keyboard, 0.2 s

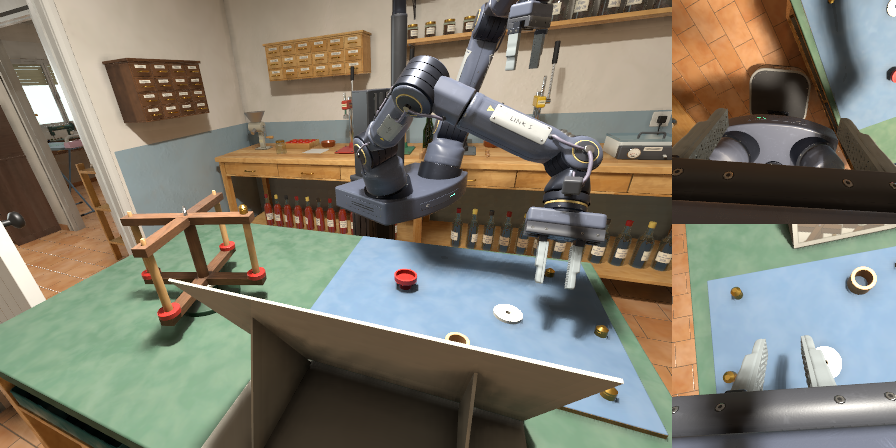R 360 338 449, -29 81 -51, -88 0 48, 33. L 455 -10 839, 0 100 0, -79 0 -61, 110. Base. Camera 459, -3 42 91, 100 7 0

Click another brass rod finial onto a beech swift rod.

R> d43 f19 s7 i1 q7
